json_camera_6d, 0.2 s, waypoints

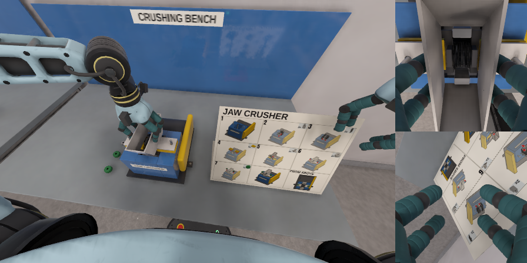R 355 2 290, 1 61 79, -42 -72 55, 36, tips 19 -26 131, 19 26 131, -19 26 131, -19 -26 131. L -163 5 419, 0 61 79, 99 10 -8, 52, tips 19 34 131, 19 -34 131, -19 -34 131, -19 34 131. Camera 546, 0 -61 -80
{"right": {"position": [0.355, 0.002, 0.290], "rotation": [-0.910, 0.335, -0.246, -0.416, -0.721, 0.555], "gripper": 0.036, "thumb": [0.019, -0.026, 0.131], "index": [0.019, 0.026, 0.131], "middle": [-0.019, 0.026, 0.131], "ring": [-0.019, -0.026, 0.131]}, "left": {"position": [-0.163, 0.005, 0.419], "rotation": [0.131, -0.787, 0.603, 0.991, 0.103, -0.081], "gripper": 0.052, "thumb": [0.019, 0.034, 0.131], "index": [0.019, -0.034, 0.131], "middle": [-0.019, -0.034, 0.131], "ring": [-0.019, 0.034, 0.131]}}

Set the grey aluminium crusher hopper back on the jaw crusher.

{"right": {"position": [0.355, 0.003, 0.290], "rotation": [-0.909, 0.335, -0.246, -0.416, -0.721, 0.555], "gripper": 0.037, "thumb": [0.019, -0.026, 0.132], "index": [0.019, 0.026, 0.131], "middle": [-0.019, 0.026, 0.131], "ring": [-0.019, -0.026, 0.131]}, "left": {"position": [-0.163, 0.007, 0.421], "rotation": [0.131, -0.787, 0.603, 0.991, 0.104, -0.080], "gripper": 0.037, "thumb": [0.019, 0.016, 0.127], "index": [0.019, -0.002, 0.121], "middle": [-0.019, -0.002, 0.121], "ring": [-0.019, 0.002, 0.121]}}
